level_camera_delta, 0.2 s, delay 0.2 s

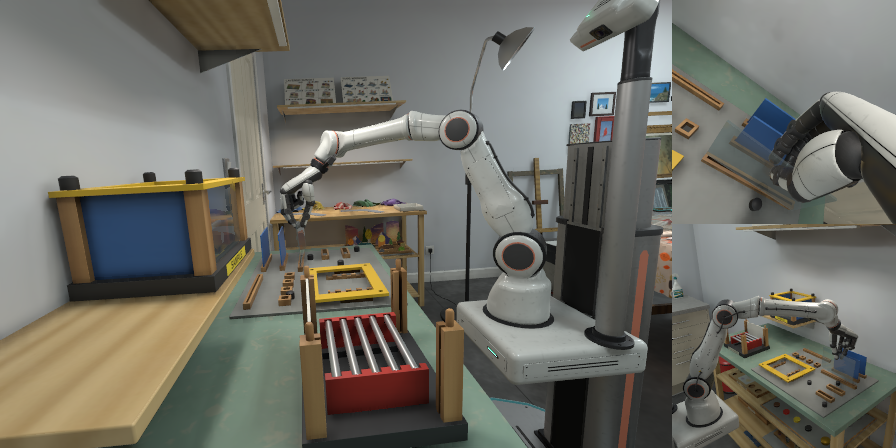R -136 192 1123, 0 100 -1, -100 0 -7, 0, tips 21 55 176, 33 75 177, 8 74 177, -15 61 79, -31 60 72. Base. Camera 342, -1 18 98, 100 5 0

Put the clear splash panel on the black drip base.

R527460455500499500500t502517494i499493498m500492496r500501500l501500500 B500500500
